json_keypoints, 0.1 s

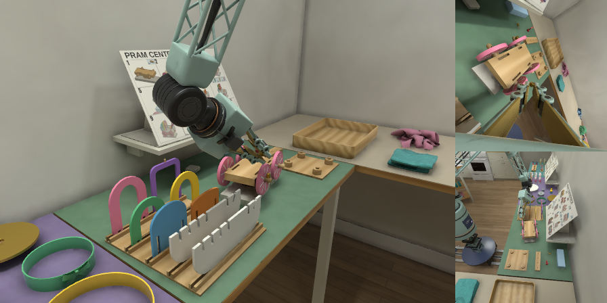R 714 31 163, -8 -82 -57, -50 -46 73, 11. Base. Camera 302 731 462, 57 -75 -34, -80 -61 0
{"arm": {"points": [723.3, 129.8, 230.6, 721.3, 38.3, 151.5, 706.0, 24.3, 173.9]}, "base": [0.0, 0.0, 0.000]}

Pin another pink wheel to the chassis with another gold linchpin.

{"arm": {"points": [746.0, 121.0, 244.6, 739.1, 35.9, 159.7, 725.4, 27.4, 171.7]}}
